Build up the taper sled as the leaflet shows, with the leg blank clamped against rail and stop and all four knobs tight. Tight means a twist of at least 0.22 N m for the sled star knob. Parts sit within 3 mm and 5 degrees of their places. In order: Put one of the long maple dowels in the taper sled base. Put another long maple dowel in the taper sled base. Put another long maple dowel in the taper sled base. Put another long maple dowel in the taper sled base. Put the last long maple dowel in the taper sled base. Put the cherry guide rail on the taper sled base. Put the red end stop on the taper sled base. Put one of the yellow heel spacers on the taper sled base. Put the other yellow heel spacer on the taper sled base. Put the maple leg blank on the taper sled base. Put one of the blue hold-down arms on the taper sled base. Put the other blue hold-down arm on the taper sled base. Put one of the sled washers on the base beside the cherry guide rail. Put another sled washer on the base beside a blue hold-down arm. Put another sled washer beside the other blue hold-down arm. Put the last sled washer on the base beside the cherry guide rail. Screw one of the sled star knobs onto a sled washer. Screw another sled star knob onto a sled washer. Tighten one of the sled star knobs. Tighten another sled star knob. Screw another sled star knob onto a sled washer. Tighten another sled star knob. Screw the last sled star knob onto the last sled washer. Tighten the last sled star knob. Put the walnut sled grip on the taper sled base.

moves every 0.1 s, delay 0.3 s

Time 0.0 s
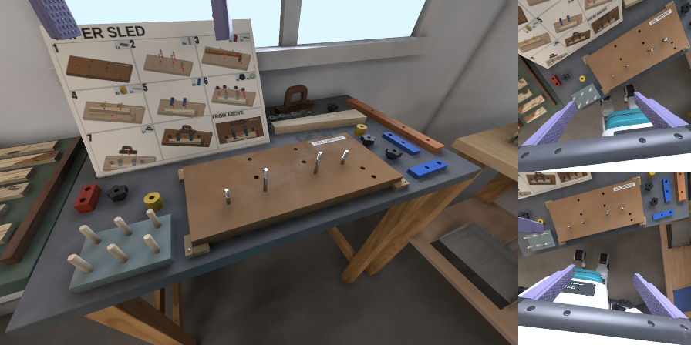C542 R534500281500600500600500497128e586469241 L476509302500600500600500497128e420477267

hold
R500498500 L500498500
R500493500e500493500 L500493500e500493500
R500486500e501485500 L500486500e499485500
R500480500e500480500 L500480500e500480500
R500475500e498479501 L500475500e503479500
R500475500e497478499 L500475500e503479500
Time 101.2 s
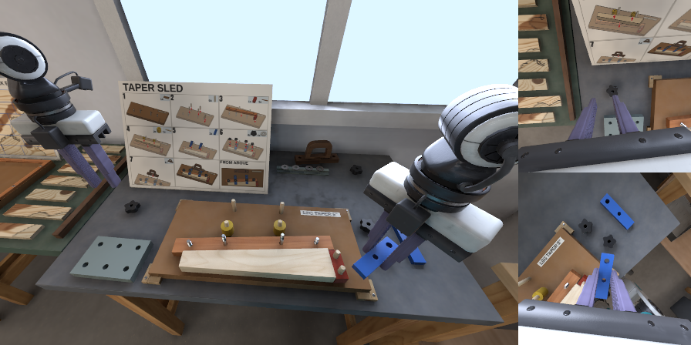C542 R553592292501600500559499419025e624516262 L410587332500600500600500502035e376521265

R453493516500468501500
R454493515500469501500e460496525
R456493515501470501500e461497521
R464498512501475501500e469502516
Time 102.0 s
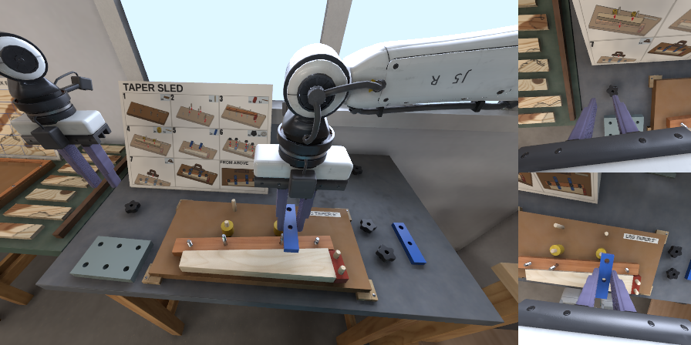C542 R515588304501600499600499497025e589511289 L410587332500600500600500502035e377521265

hold
hold
R500504500
R500507499
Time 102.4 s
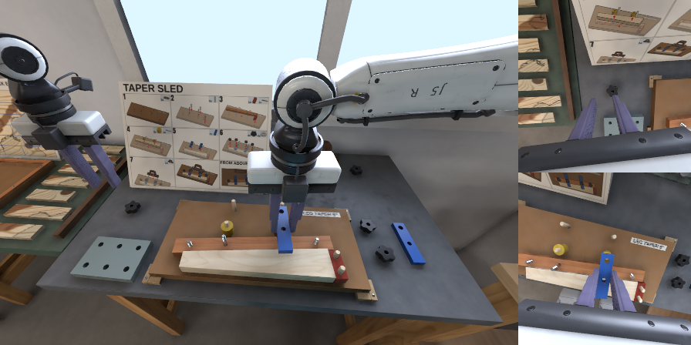C542 R513590305500600500600500502025e587513291 L410587332500600500600500502035e376521265

R500508499500499499500
R500506500
R500503500500500500500
hold
R500500500
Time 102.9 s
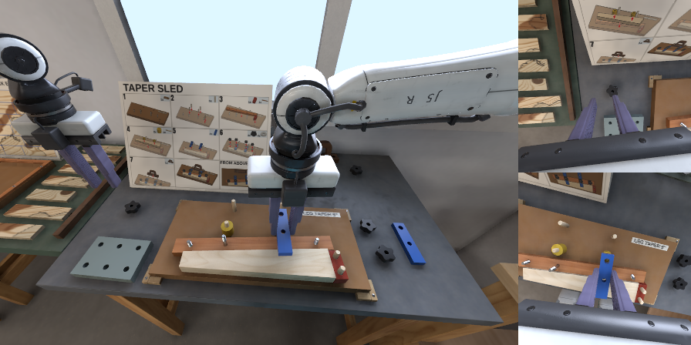C542 R513593305500600500600500502025e586514291 L410587332500600500600500502035e376521265

hold
hold
R500504500
R500509500
R500509500
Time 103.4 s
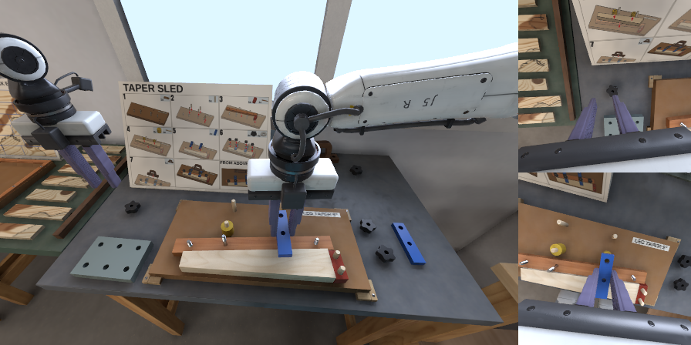C542 R513594305500600500600500502025e586515291 L410587332500600500600500502035e376521265

R500506500
R500503500
hold
hold
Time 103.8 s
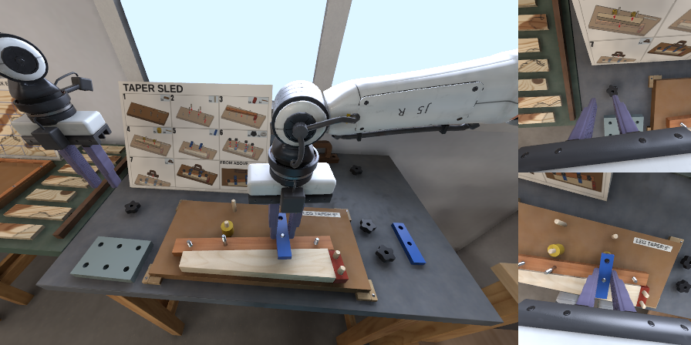C542 R513597305500600500600500502025e586516292 L410587332500600500600500502035e376521265

R500505500
R500510500
R500508499
hold
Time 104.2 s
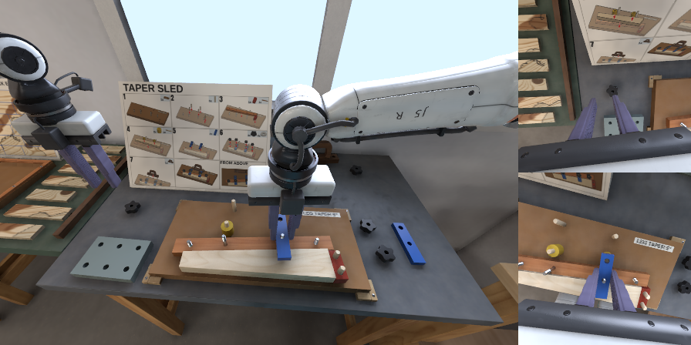C542 R513597305500600500600500502025e586517292 L410587332500600500600500502035e376521265

hold
hold
R500501500500500500515
R500501500500500500510
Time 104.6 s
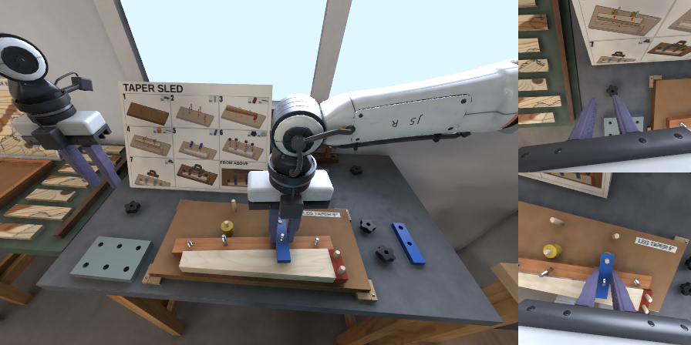C542 R513600305500600500600500502025e586518293 L410587332500600500600500502035e376521265

hold
hold
R500497500
R503481500
R509467501500500500509
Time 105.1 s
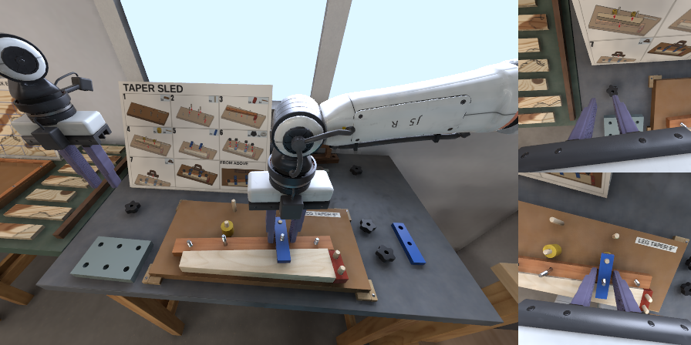C542 R513600305500600500600500502035e586518293 L410587332500600500600500502035e376521265

R527473502500501500500
R544488503e540497479
R553501503500501500500e544504476
R555508502499502500500e544510474
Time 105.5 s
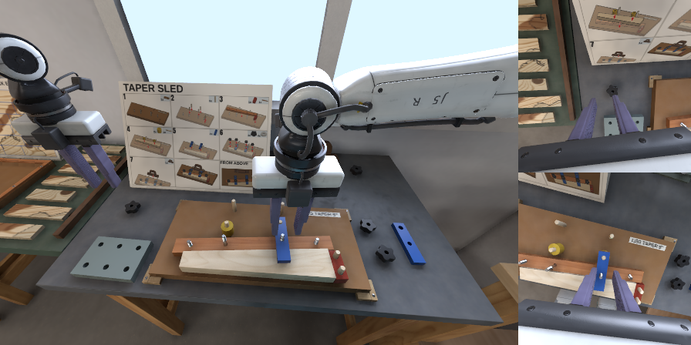C542 R517591305500600500600500502035e588515291 L410587332500600500600500502035e377521265

R554510503
R554511503500501499500
R554511503500502499500
R554511503
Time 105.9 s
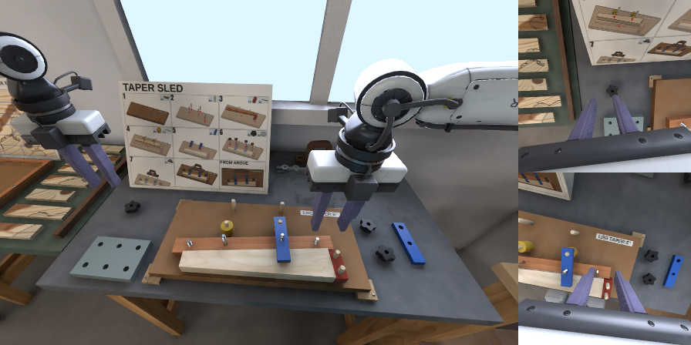C542 R540592306499600500600501500044e607516280 L410587332500600500600500502035e376521265

R554511503500501499500e527512466
R554510503500501499500
R553510503500502499500
R550512503
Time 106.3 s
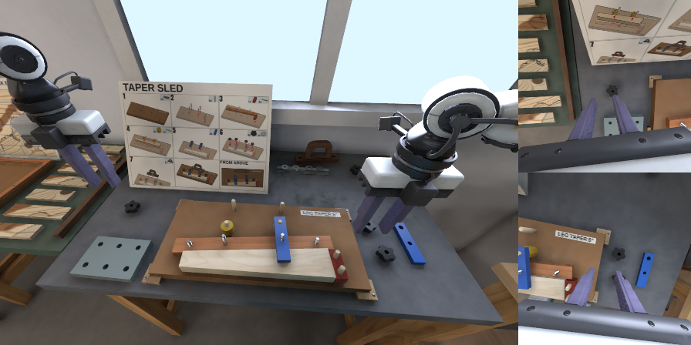C542 R564596307499600500600501498044e624524266 L410587332500600500600500502035e376521265

R536516502
R520518501
R508512501
hold
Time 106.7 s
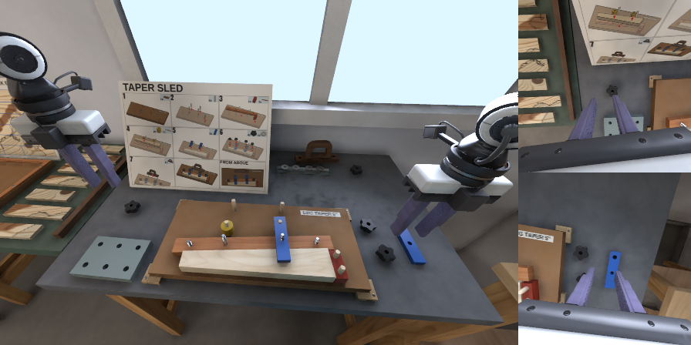C542 R586602309499600500600501496044e633530252 L410587332500600500600500502035e376521265

hold
hold
hold
R499512500500501500500
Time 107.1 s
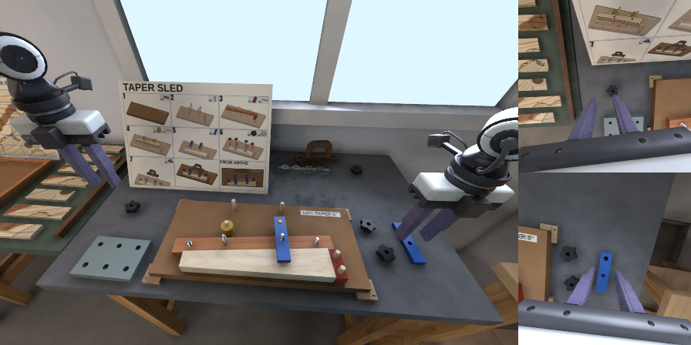C542 R589606309500600499600500496044e634532249 L410587332500600500600500502035e376521265

R499522500501501500460
R499517500500500500460
R500505500500500500460
hold
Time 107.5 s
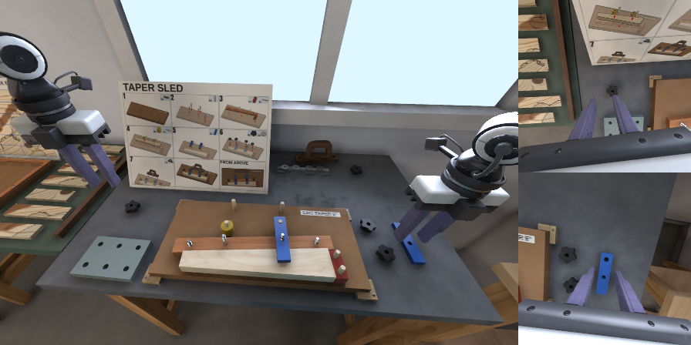C542 R589609309500600500600500495044e634533250 L410587332500600500600500502035e377521265

R500500500500500500473
hold
R500498500
R500488500e501494497
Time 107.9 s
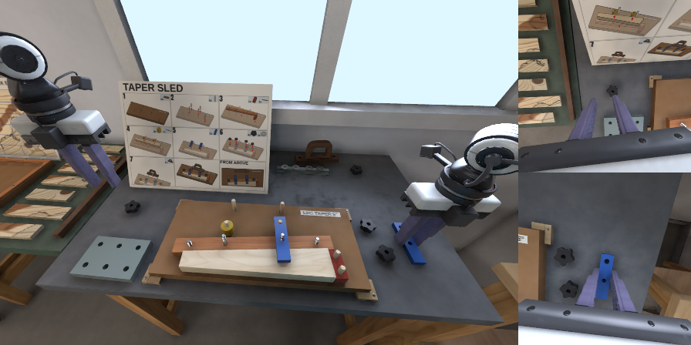C542 R589612309500600500600500495025e634534250 L410587332500600500600500502035e376521265

R500479500e500492498
R500485500
R500495500
hold
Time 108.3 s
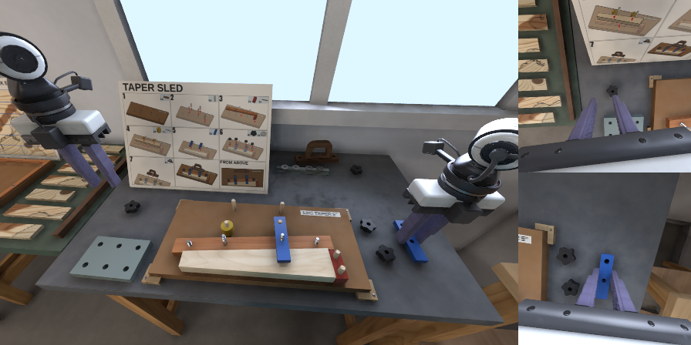C542 R589609309500600500600500495025e634533250 L410587332500600500600500502035e376521265

hold
R490484500
R477471500
R462474499500499500500
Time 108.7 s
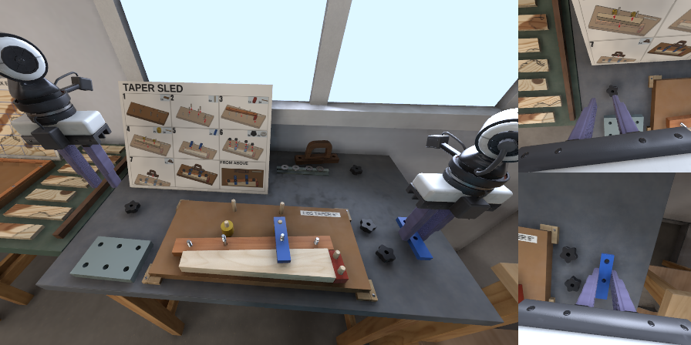C542 R589606309500600500600500495025e634532249 L410587332500600500600500502035e376521265

R452484498e483482528
R447491497500499500500
R445493497
R445494498500499501500
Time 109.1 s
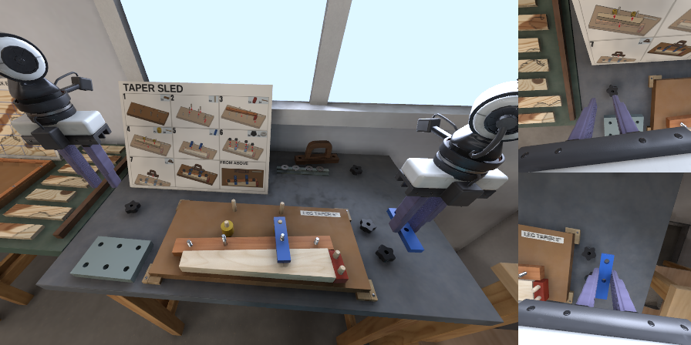C542 R577597309500600500600500496025e631528255 L410587332500600500600500502035e376521265

R445494498
R445494498500499501500e464486532
R445494498500499501500e460486530
R446494498500499501500e459489527
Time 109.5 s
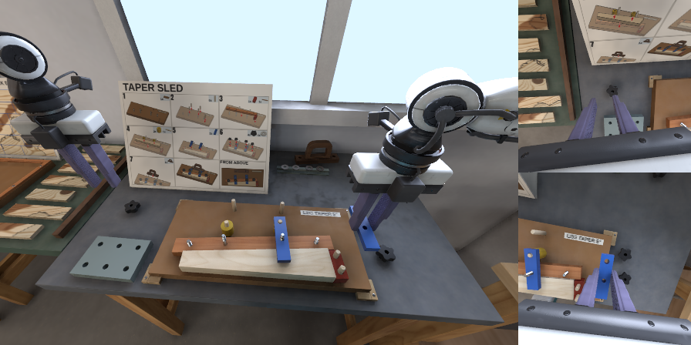C542 R553593307501600500600499497025e620521270 L410587332500600500600500502035e376521265

R445494498500499501500e456491525
R445494498500499501500e454492522
R445494497500499501500e452494518
R446494498e451495514
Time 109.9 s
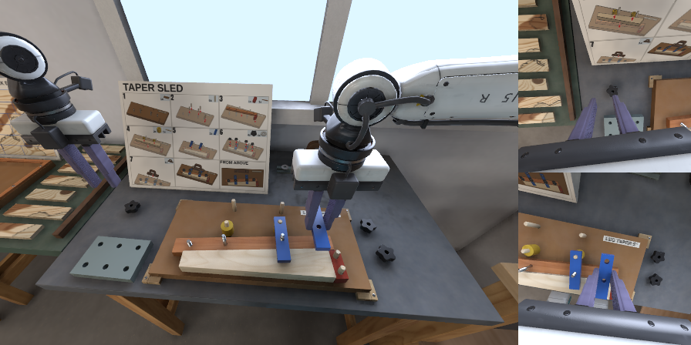C542 R528591307501600500600499499025e602515284 L410587332500600500600500502035e376521265

R446494498501499501500e451496511
R446494498501498501500e450497508
R449496498
R462505499
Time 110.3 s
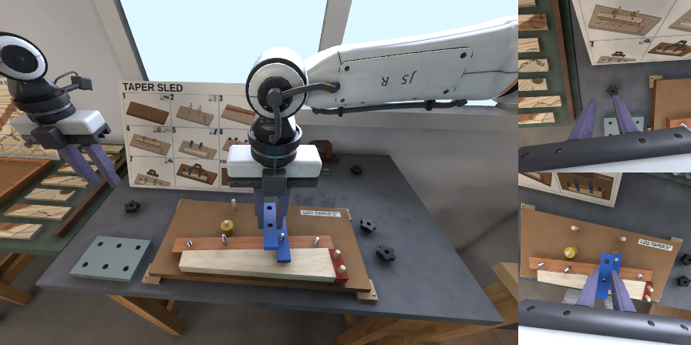C542 R504588305501600500600499500025e580512292 L410587332500600500600500502035e377521265

R478513499
R491510500
hold
hold
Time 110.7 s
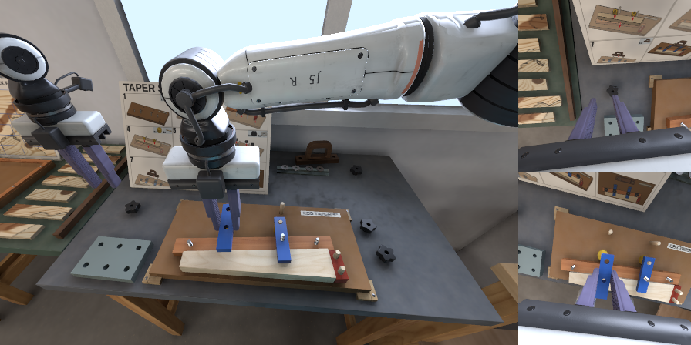C542 R485589304501600500600499501025e559512295 L410587332500600500600500502035e377521265

hold
R500504500500499500500
R500507499
R501508499
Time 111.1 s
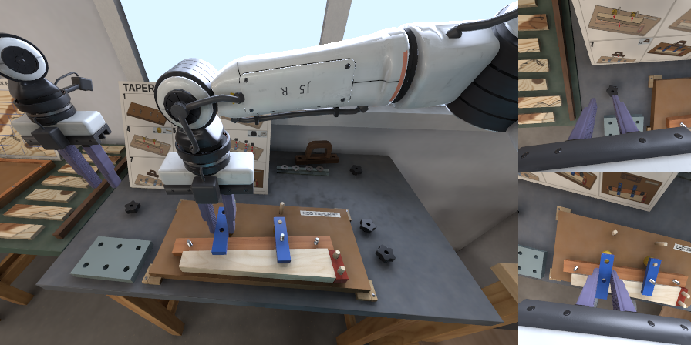C542 R483590304500600500600500501025e557514295 L410587332500600500600500502035e376521265

R501506500
R500504500
R500501500
hold
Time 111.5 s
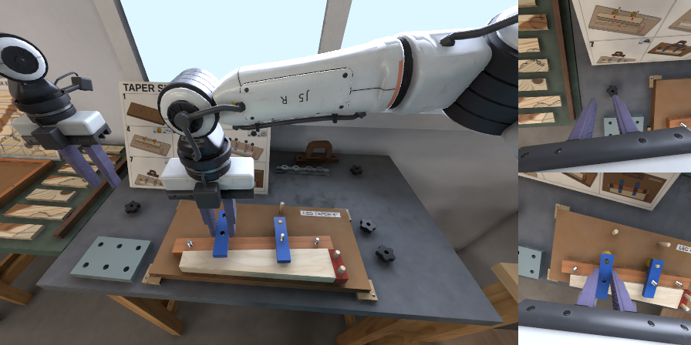C542 R483593304500600500600500502025e557515296 L410587332500600500600500502035e376521265

hold
R500505500
R500509500
R500509500
R500506500
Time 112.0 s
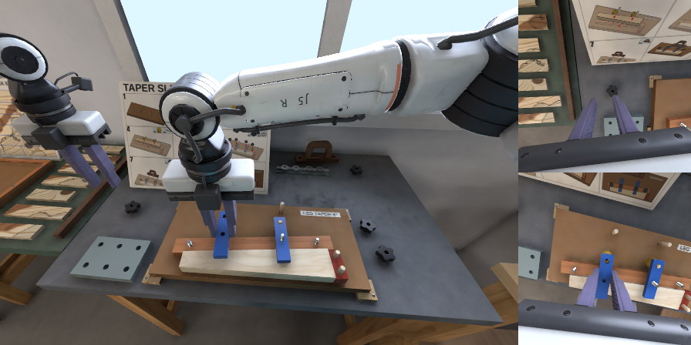C542 R483594304500600500600500502025e557515296 L410587332500600500600500502035e376521265

R500503500
R500501500
hold
hold
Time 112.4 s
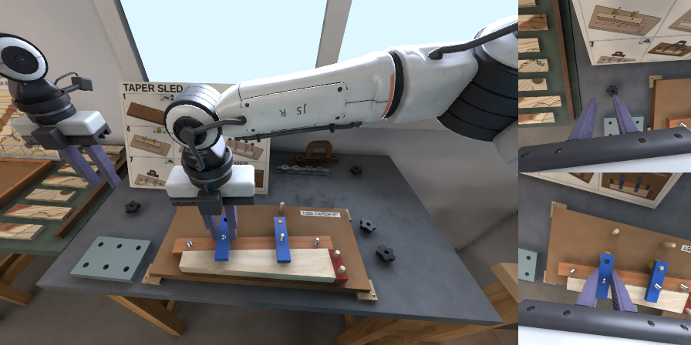C542 R483597304500600500600500502025e557517296 L410587332500600500600500502035e376521265

R500505500
R500510500
R500507500
R500502500
hold
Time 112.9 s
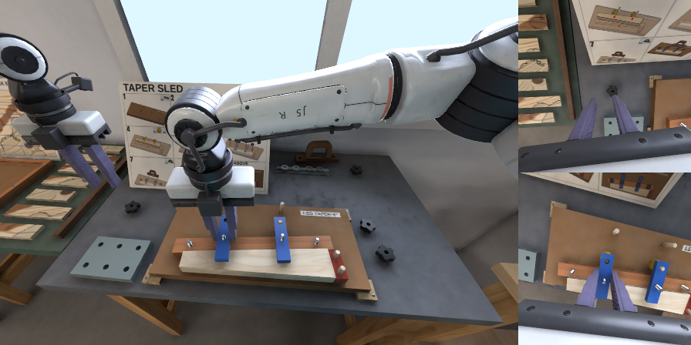C542 R483598304500600500600500502025e557518297 L410587332500600500600500502035e376521265

hold
R500501500500500500514
R500501500500500500510
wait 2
R501490502500501500500
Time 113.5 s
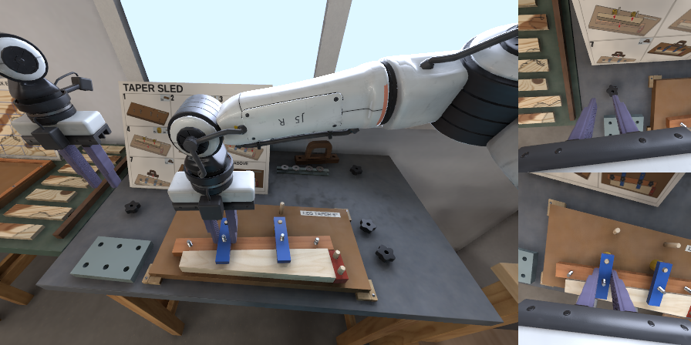C542 R483600304500600500600500502025e557519297 L410587332500600500600500502035e376521265

R503473505501504500500
R509467514502511500500
R517475526503522500500e513483494
R523485535504529500500e515486494
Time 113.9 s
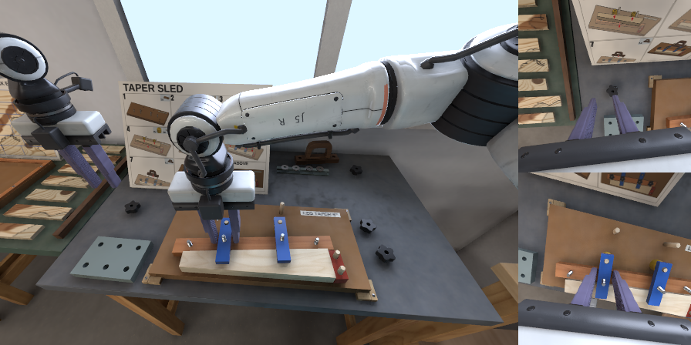C542 R483599304500600500600500502035e557518297 L410587332500600500600500502035e376521265

R524489538505530501500
R524490537506530502500
R525490537506531502500
R525490537506530502500
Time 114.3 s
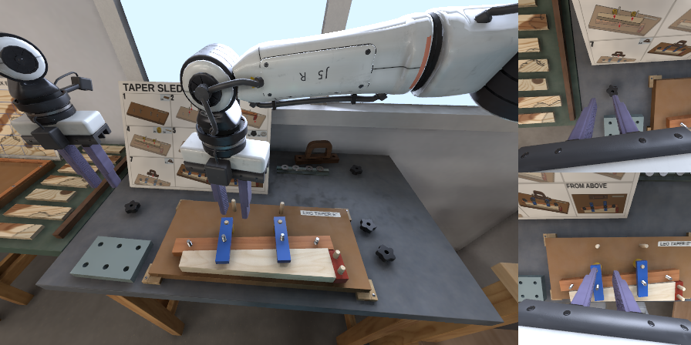C542 R490587315501600505596501472035e562511294 L410587332500600500600500502035e376521265

R524489537506530503500
R524490537506530504500
R524490538506530505500
R525492538506530505500
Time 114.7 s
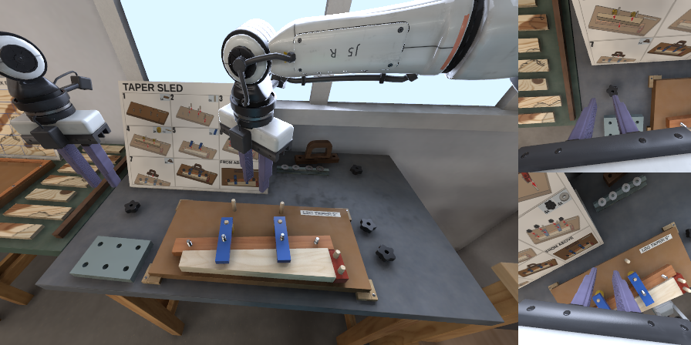C542 R501583331501599513573508432035e569508293 L410587332500600500600500502035e376521265

R524495539506529506500e504498499
R523505538505527506500
R520518536505523505500
R515530532504517504500
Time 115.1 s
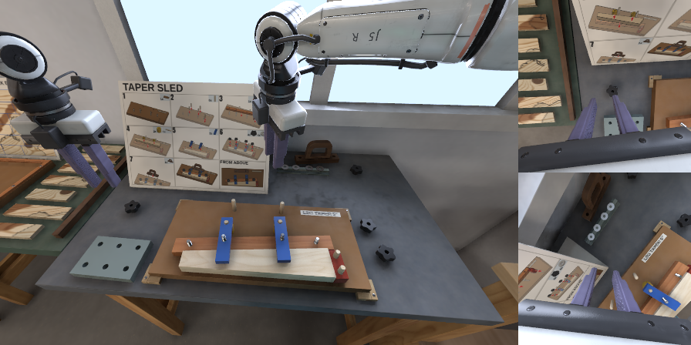C542 R512579348502598520534518408035e572507292 L410587332500600500600500502035e376521265

R510535526503511502500
R506537519502506501500
R503537514
R501528510501500500500
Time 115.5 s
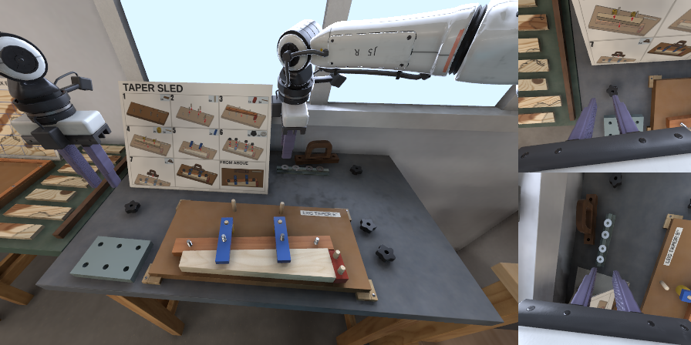C542 R521586364502597526498526403035e572513294 L410587332500600500600500502035e376521265

R500513504501500500500
hold
R500499500
hold
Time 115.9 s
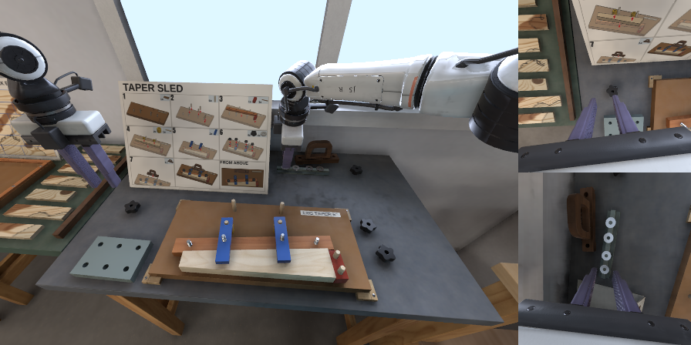C542 R523601371503596527492527404035e570522297 L410587332500600500600500502035e376521265

hold
R500510502
R500519504
R500521505
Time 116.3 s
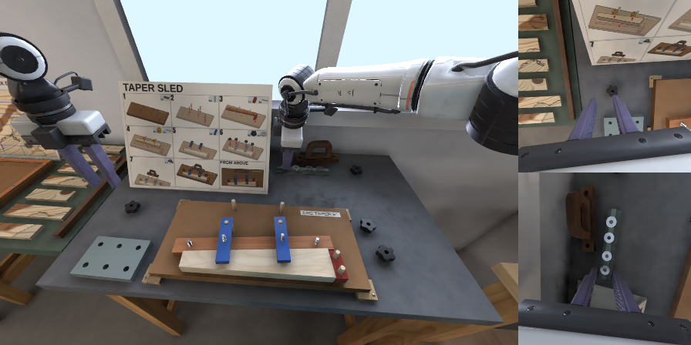C542 R523601371503596527492528404035e570522297 L410587332500600500600500502035e376521265

R500517505
R500510502
hold
R500500500
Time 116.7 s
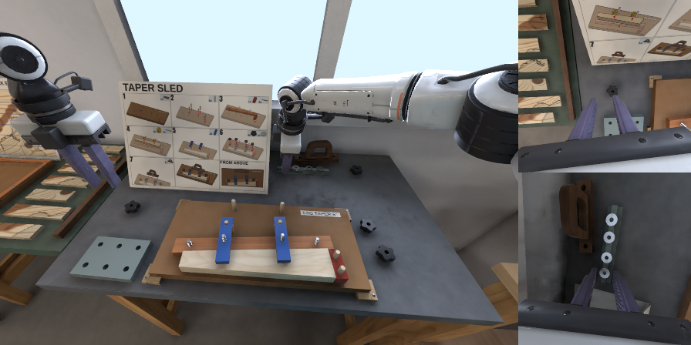C542 R523608372503596527492527404035e568526298 L410587332500600500600500502035e376521265

R500500501500500501465
R500500500
R501500500500500500500
hold
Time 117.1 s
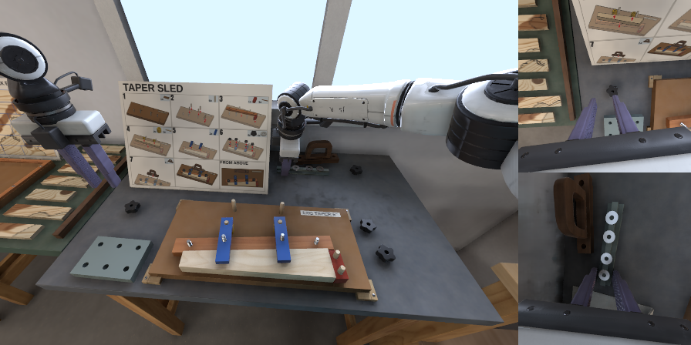C542 R522610373503596527492528404035e568528299 L410587332500600500600500502035e376521265

hold
hold
R500500499
R500491497
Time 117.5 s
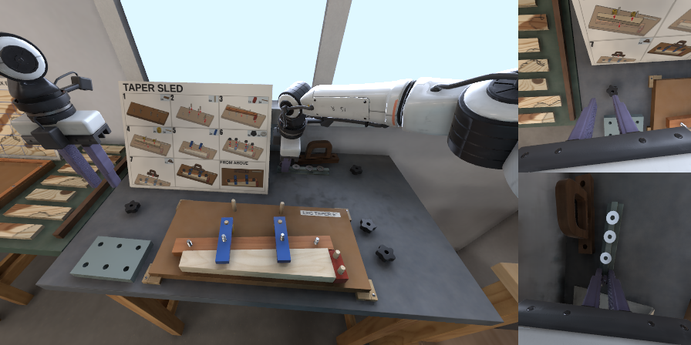C542 R523610373502596528492528404011e568527299 L410587332500600500600500502035e376521265

R499481496
R499484497
R500494499
hold
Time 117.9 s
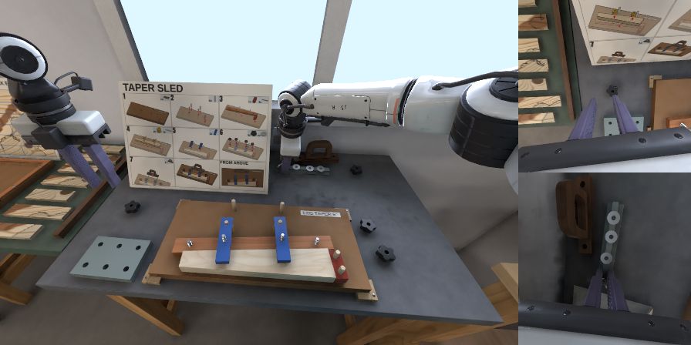C542 R523608373502596527492528404011e569526298 L410587332500600500600500502035e376521265

hold
R501502496497498500500
R502503492493496499500
R503504491492495499500
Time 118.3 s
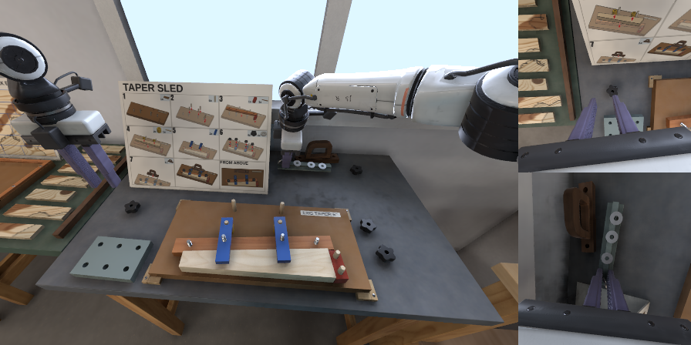C542 R523604372502596527492527404011e569524298 L410587332500600500600500502035e376521265

R502505490492495500500
R503504490492496500500
R504504490492496500500
R503505490492496500500
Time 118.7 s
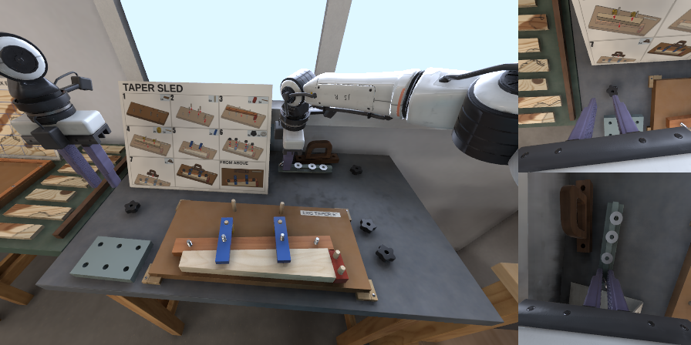C542 R523605369502598520497520402011e569526298 L410587332500600500600500502035e376521265

R503504491492496500500
R502504493493497500500
R502505495496498500500
R501505498498499500500
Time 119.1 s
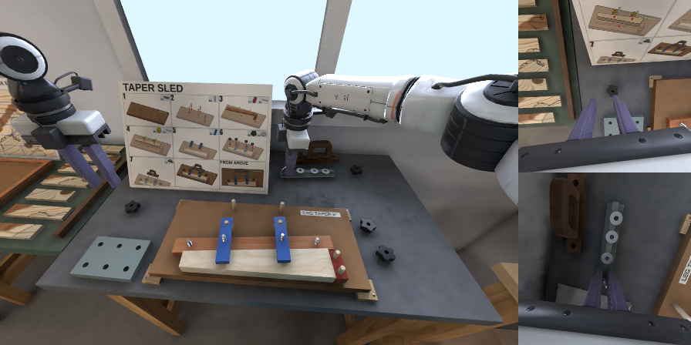C542 R525607365500600507503507400011e567529299 L410587332500600500600500502035e376521265

R501504499
hold
R500502500
hold
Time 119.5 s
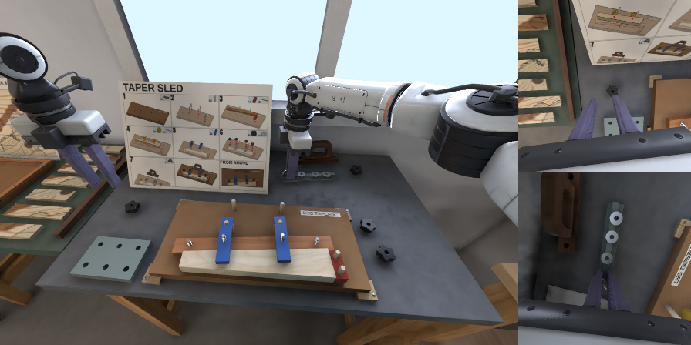C542 R525609363500600500507500400011e565532299 L410587332500600500600500502035e376521265

hold
R500501500500499500515
R500501500500499500511
hold
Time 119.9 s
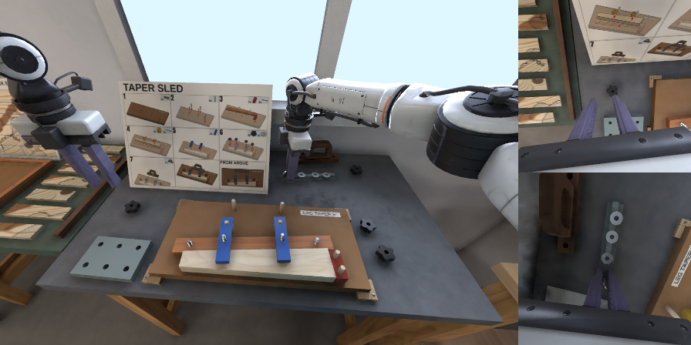C542 R526610363500600500507500400010e565532300 L410587332500600500600500502035e376521265

hold
hold
hold
hold
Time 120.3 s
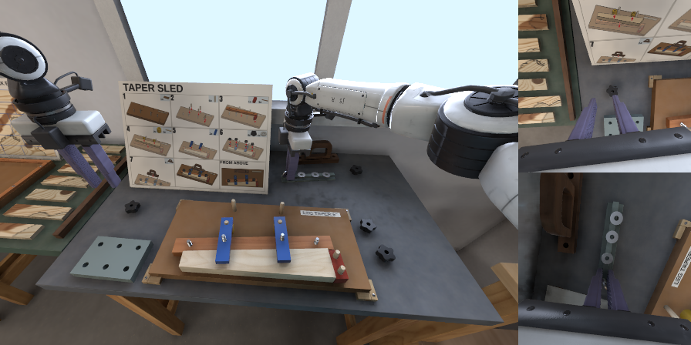C542 R525610363500600500507500400014e565532300 L410587332500600500600500502035e376521265

R499495500500498501510
R499491500500494502500
R498491499501488503500
R496494499501483504500
R495496500501481505500
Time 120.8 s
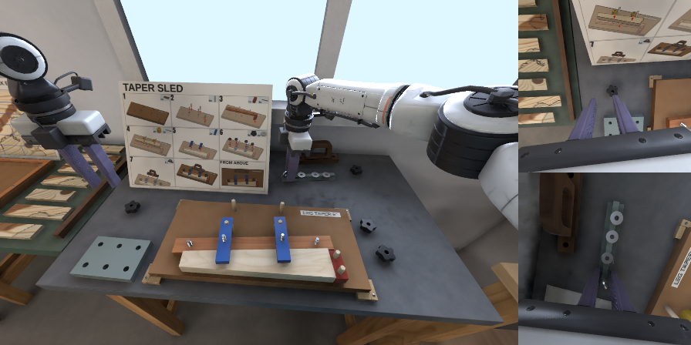C542 R525609363499600500509500400021e565532299 L410587332500600500600500502035e376521265

R495497499502481506500
R496497499503481506500
R497496499502483505468
R497498499501490503500
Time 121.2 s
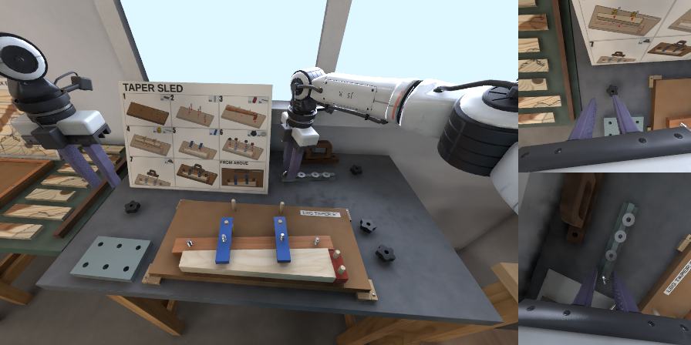C542 R524606362493600501531503405031e569531299 L410587332500600500600500502035e376521265

hold
R500500500
R500500500500500500500
R500500500
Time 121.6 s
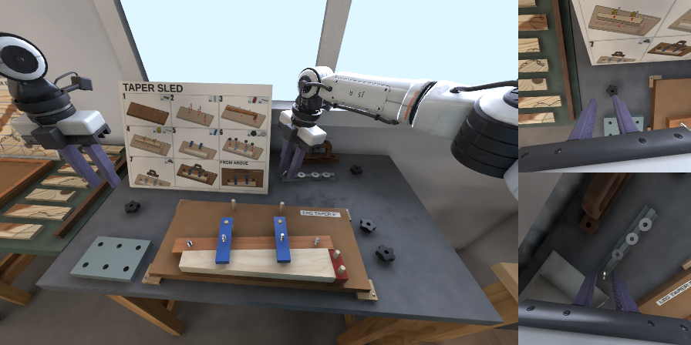C542 R522605362486599501552509415030e573531299 L410587332500600500600500502035e376521265

R500499500
R501494500
R502489500
R501491500
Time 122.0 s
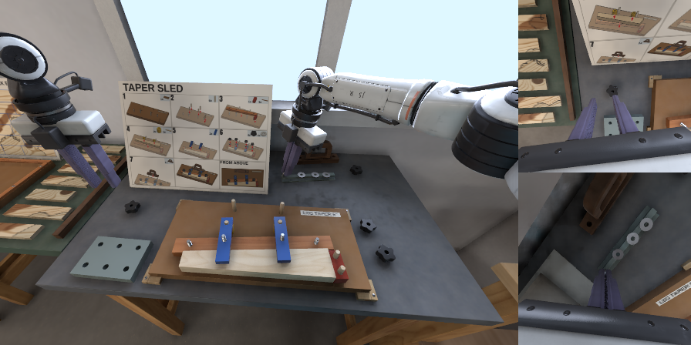C542 R522605362486599501553509415002e573531299 L410587332500600500600500502035e376521265

hold
R500500500
hold
R501501499501500500500
